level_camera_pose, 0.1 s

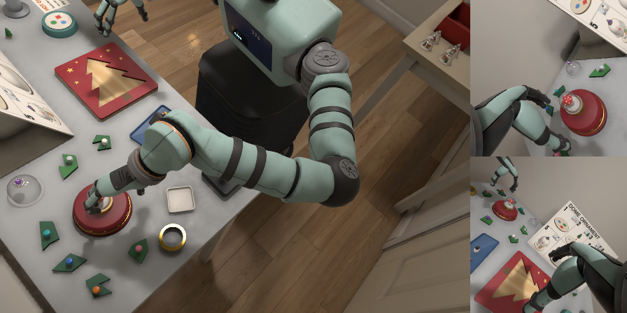R -138 527 613, 0 100 0, -76 0 -65, 81, tips 13 -10 103, 18 89 104, 3 90 105. L -99 608 241, -1 100 0, 90 1 43, 68, tips 12 1 105, 18 -80 105, 3 -79 105. Base. Camera 725, 17 85 50, 98 -20 0
R465632403500600500424500435081t500500500i500500500m500500500 L475652310499600500590501543068t500500500i500500500m500500500 B500500500

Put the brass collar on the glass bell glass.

L481654308500600500585500553068m500500501
